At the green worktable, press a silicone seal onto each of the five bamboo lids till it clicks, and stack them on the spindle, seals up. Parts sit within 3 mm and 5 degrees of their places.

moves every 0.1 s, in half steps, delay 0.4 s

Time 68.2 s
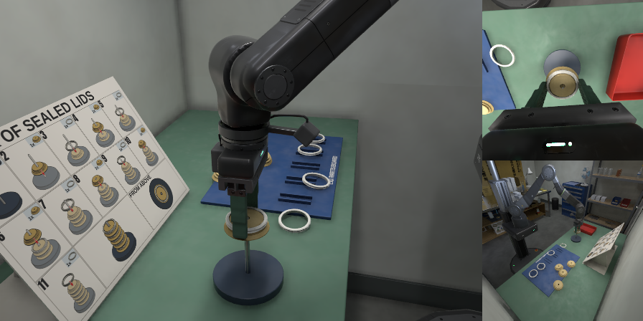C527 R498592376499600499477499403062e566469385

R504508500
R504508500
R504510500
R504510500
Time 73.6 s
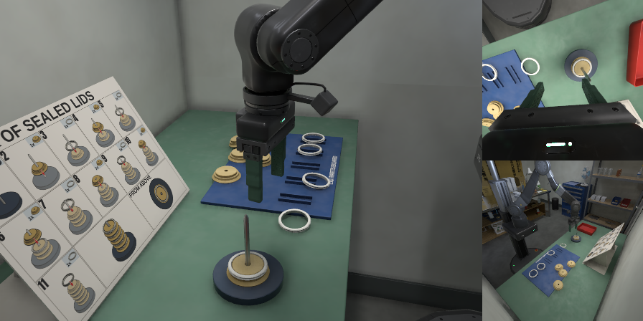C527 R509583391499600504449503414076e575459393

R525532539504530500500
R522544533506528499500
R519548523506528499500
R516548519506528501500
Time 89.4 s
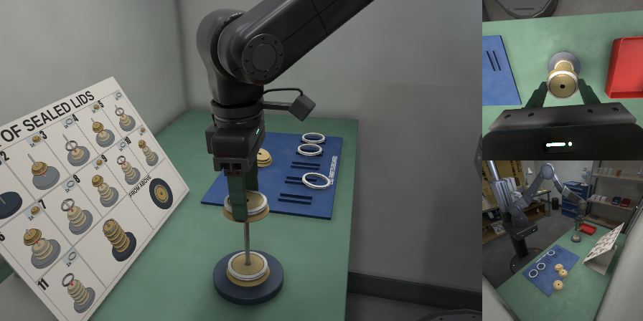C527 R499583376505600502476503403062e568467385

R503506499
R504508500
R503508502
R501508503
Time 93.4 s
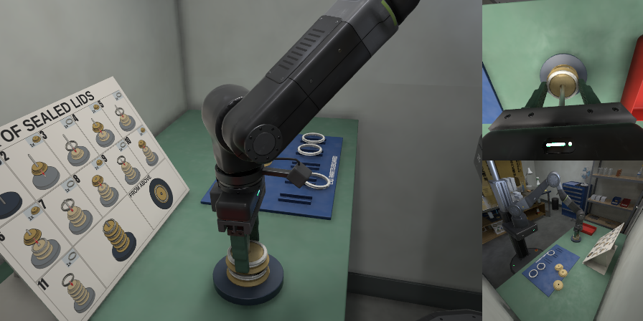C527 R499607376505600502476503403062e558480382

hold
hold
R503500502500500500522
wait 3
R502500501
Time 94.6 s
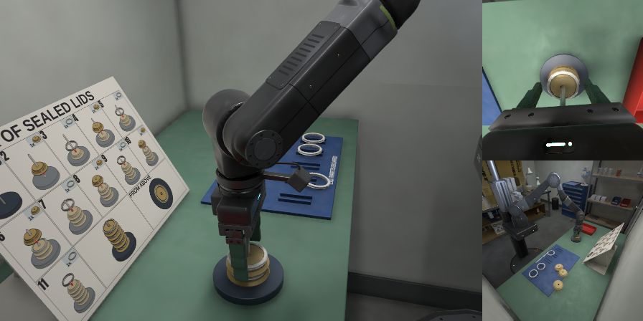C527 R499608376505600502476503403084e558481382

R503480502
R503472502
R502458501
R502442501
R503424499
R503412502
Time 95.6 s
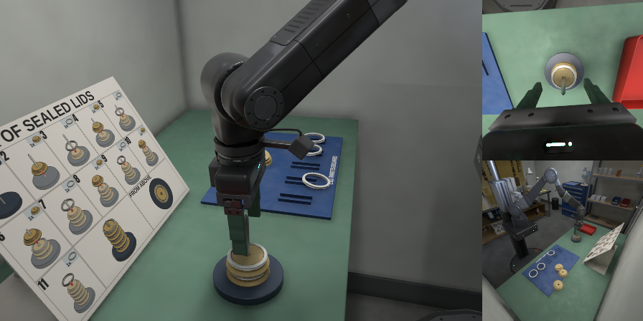C527 R499591376504600502477503403084e566469385

R511510592503512507500
R511510596505514510500
R510510598505516510500
R511506596505516510500
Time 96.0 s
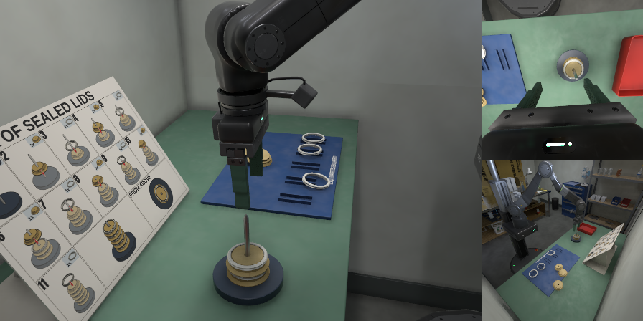C527 R501581388504600502474503403084e570463393

R512508594505516510500
R514512596505516510500
R514516596505516510500
R515516597505516510500
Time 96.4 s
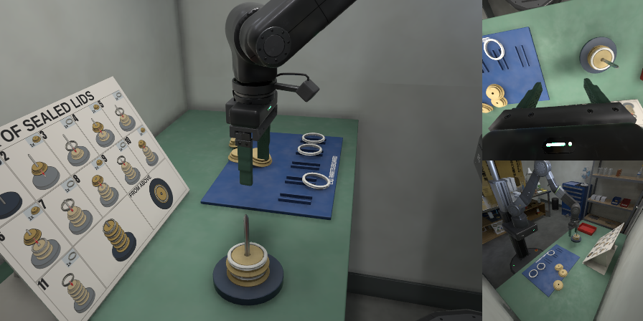C527 R504584412496600506462504407084e571460403

R517514595505514510500
R517512595505514510500
R517510595505516510500
R516512592505516510500
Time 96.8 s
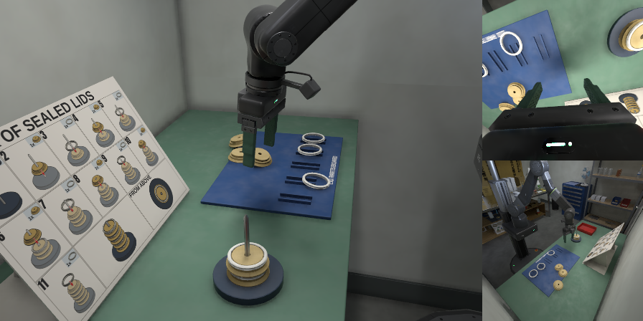C527 R506587431490599509452504412084e571459412

R512516590505516510500
R511522589504516509500
R502538584505512508500
R493554576505510508500
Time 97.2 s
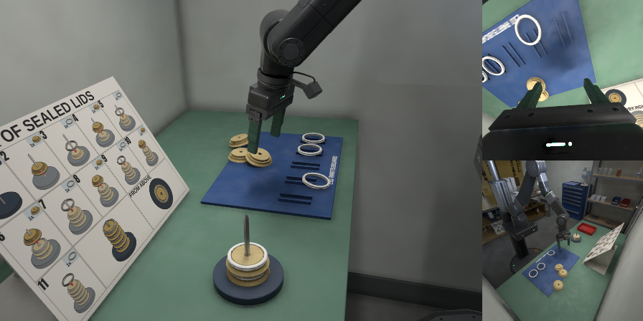C527 R510590454483597515441502420084e571460423

R486566560
R485568543
R490558524
R493542512
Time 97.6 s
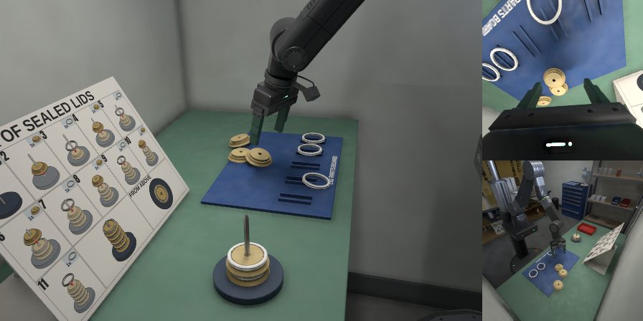C527 R510597471480596519434501425084e566467434

R494526506
R498518503
R499512502
R499508502
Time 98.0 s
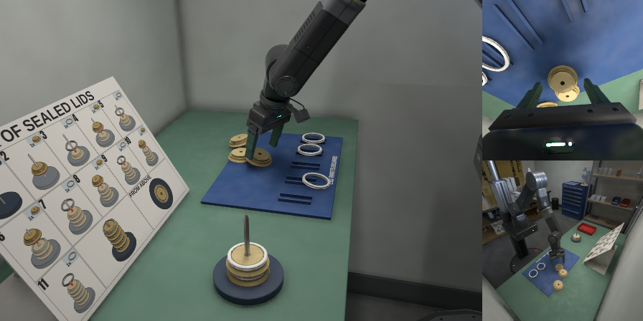C527 R507611479479596520432500426084e559477440

hold
hold
hold
R500500500500500500496
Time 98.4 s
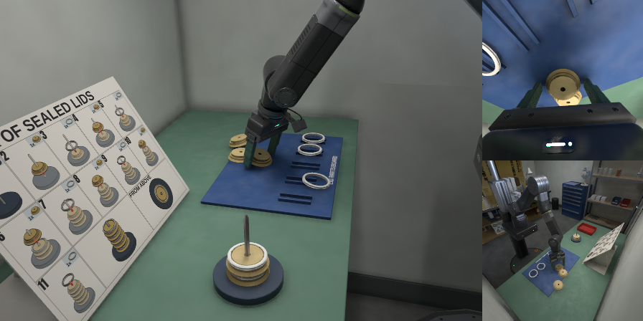C527 R506615480479596520432500426084e557480441

hold
hold
hold
R500498500500500500496
hold
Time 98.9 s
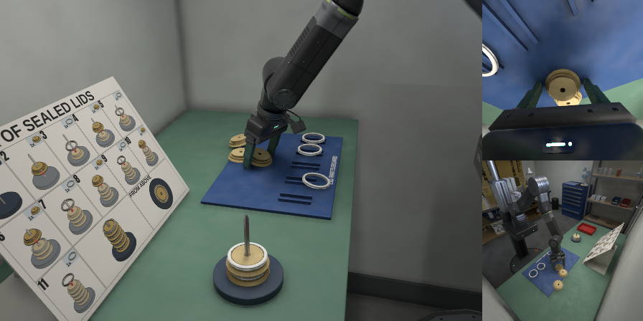C527 R506616481479596520432500426083e556481441

R503498499500500500496
R503498499
R501498498500500500496
hold
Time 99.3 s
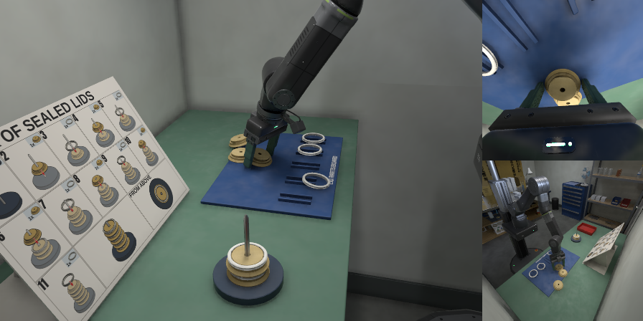C527 R506616481479596520432500426076e556481441

R503498499500500500496
R503496499
R503492499500500500496
R505488496498500496500
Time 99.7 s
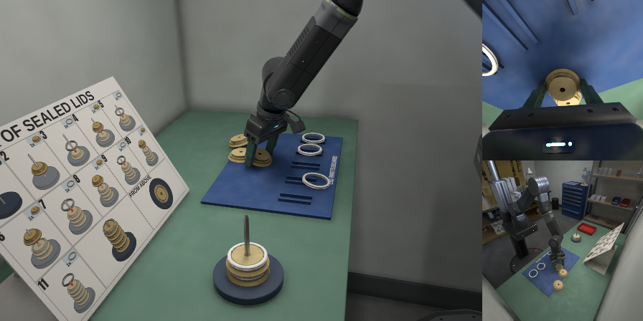C527 R506616480479596520433501426068e556481441

R510486492493500493500
R516490486487498487505
R522496480484496481500
R521502478480496478500
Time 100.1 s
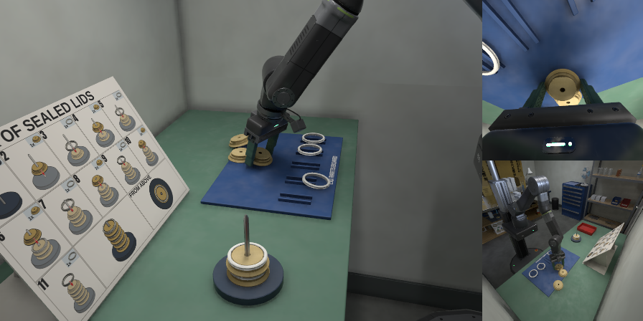C527 R506614480480596519433501426067e557480441

R520508479481496481500
R514510485485498486500
R510508492492500490500
R507506497
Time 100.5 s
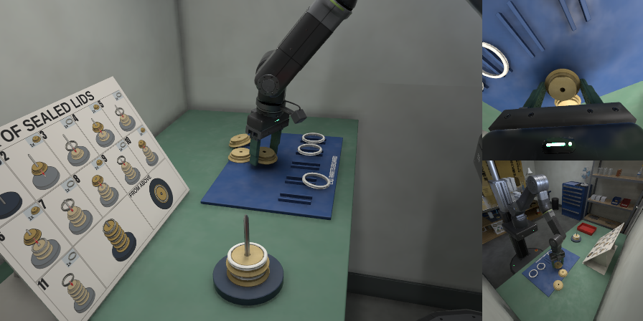C527 R510614476492599507434500425067e558479441

R503504499
R500502500
hold
hold
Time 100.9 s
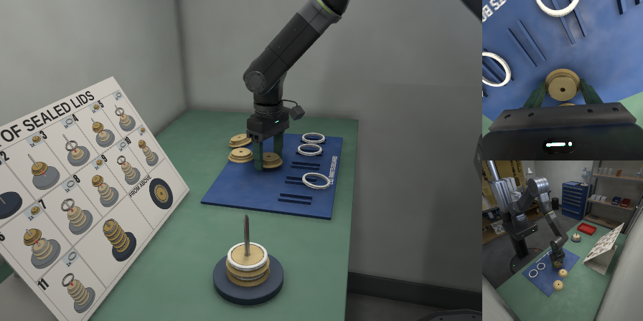C527 R512616474500600500435500424067e556482442

hold
R501500498
R502502497
R504504498
R503504499
R502502501
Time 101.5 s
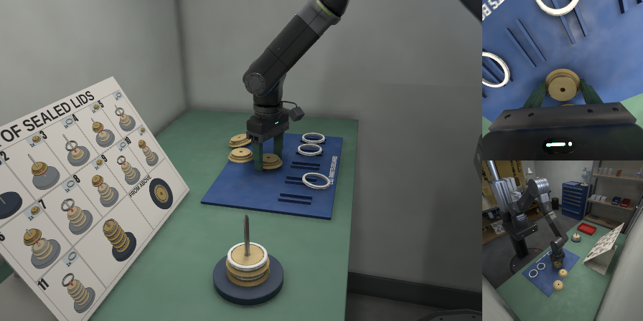C527 R512616474500600500435500424067e556482443

hold
R502498501
hold
hold
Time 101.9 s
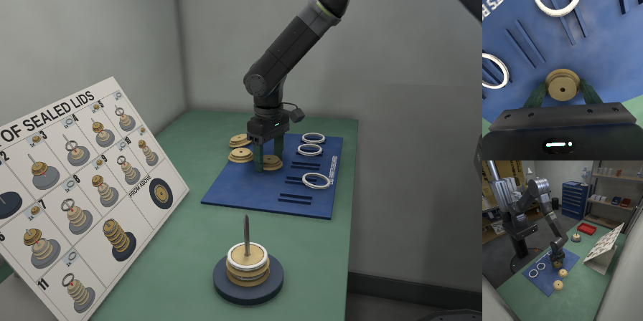C527 R512617474500600500435500424067e556483443

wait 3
R501498498500500500514
R501498498500500500513
hold
R502500501
hold
hold
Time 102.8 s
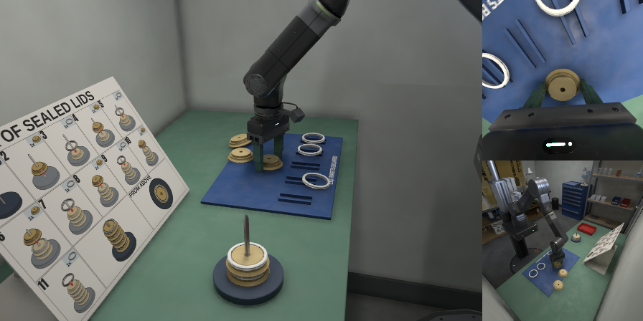C527 R512617474500600500435500424067e556482443

hold
hold
R501494498
R501486498
R501480498
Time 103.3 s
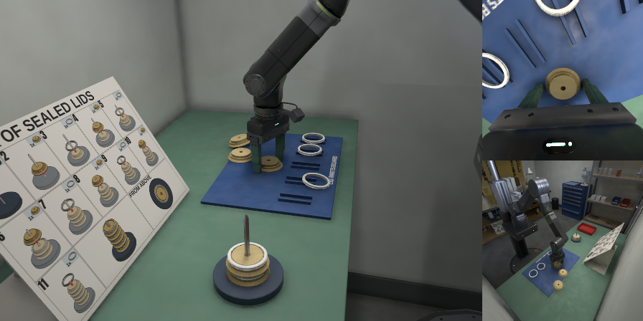C527 R512617474500600500435500424080e556483443

R503472499
R508460503
R516452508500500500497
R532464520500502500500
R551484532500504500500
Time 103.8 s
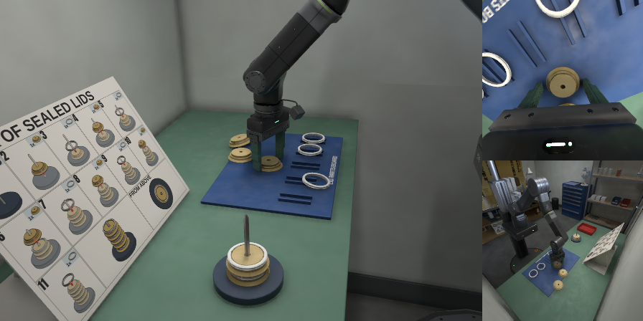C527 R512614474500600500435500424080e558480442

R558494539500506500500
R560496540
R561498535500504500500
R558502531500506500500
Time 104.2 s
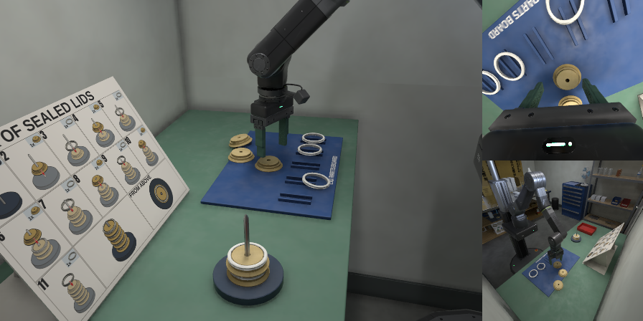C527 R518606477500600500434500425077e563473444

R558508531
R555514529500502500500
R536524518
R514532508
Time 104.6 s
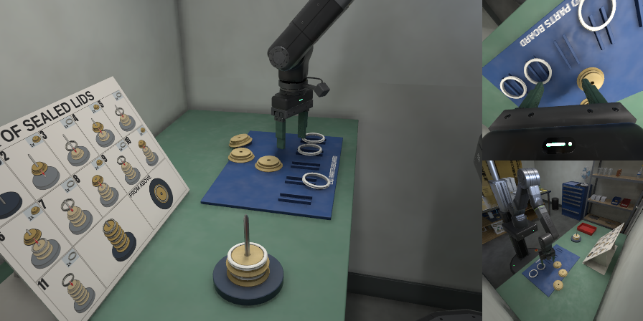C527 R531606486499600500431499427077e569470450

R503528502
R503520499
R503512499
R501508498
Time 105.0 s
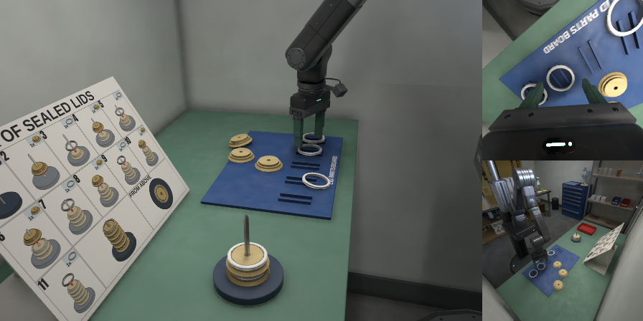C527 R540610491499600499430499428077e570472455

R501504498
hold
hold
R502500497500500500460
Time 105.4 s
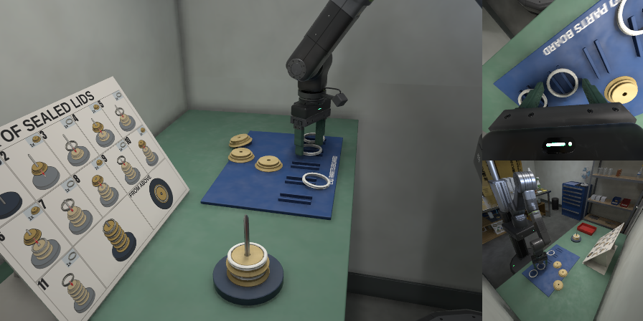C527 R540615491500600499430499428077e568475457

R505502496500500500460
R505502496500500500460
hold
hold
R501498498500500500460
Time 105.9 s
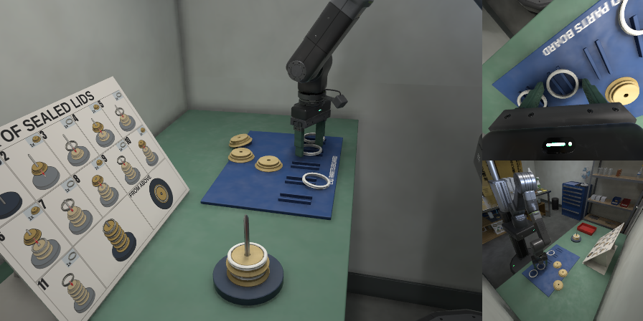C527 R540615491500600499430499428077e568475457

R501498498500500500490
R501498498500500500490
R501498498500500500490
hold
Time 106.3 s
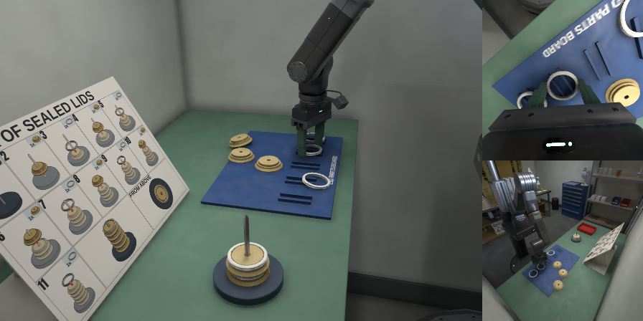C527 R541616491500600499430499428062e568475457

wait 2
R503494499
R503488499
R503480499
R498472499
R490462494502498501500
R477458484500494500500
R457470471500490500500
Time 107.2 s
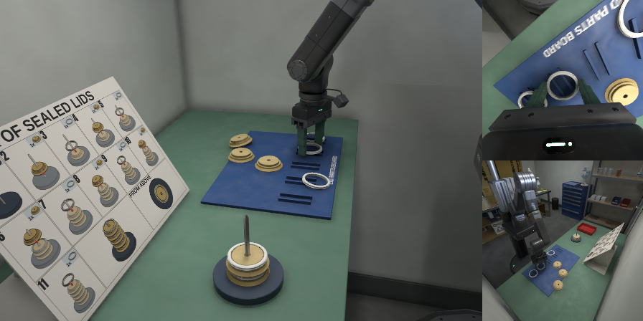C527 R541614491500600499430499428062e569473456

R439486462500486500500
R432498458499484502500
R433500456499486502500
R435502457499486502500
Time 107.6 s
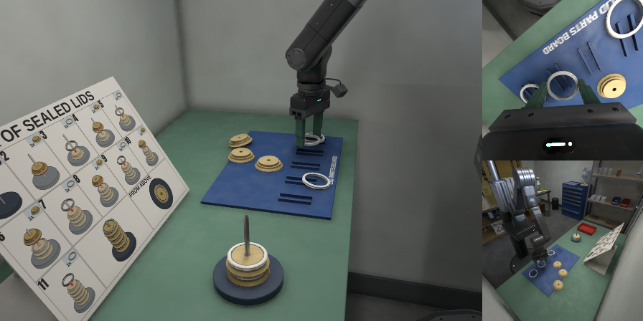C527 R537606488500600500432499426062e570469451

R435504460499488502500
R452512471
R473520483
R491522495
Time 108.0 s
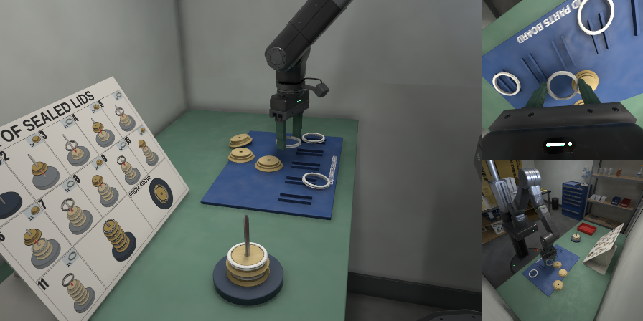C527 R522606479499600499441499419062e564473444

R500518500
R502512501
R503508499
R501502498500498500500
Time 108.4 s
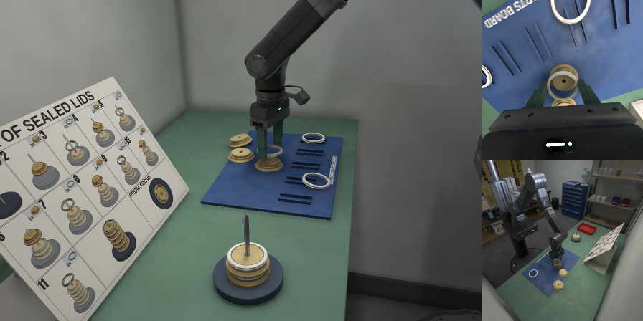C527 R513609474499600499444498417062e559477442

hold
hold
hold
R503500499
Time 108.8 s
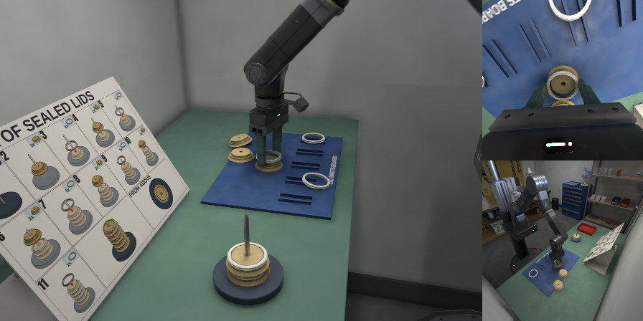C527 R513612474499600499444498417062e558479442

R503502499
R502502497
R502502497
R501502498
R500502500
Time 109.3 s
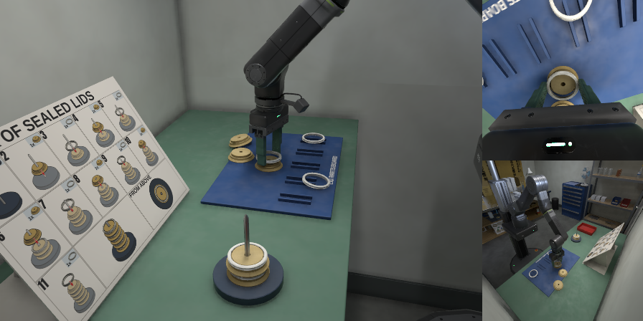C527 R513612474499600499445498416062e558479442

R501502498
R501504498
R501504498
R501502498
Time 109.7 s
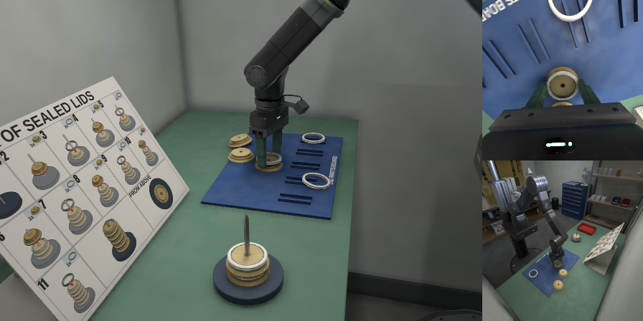C527 R513613474499600499445498416062e558480442

R501502498
R501502498
R501504498
R503504499
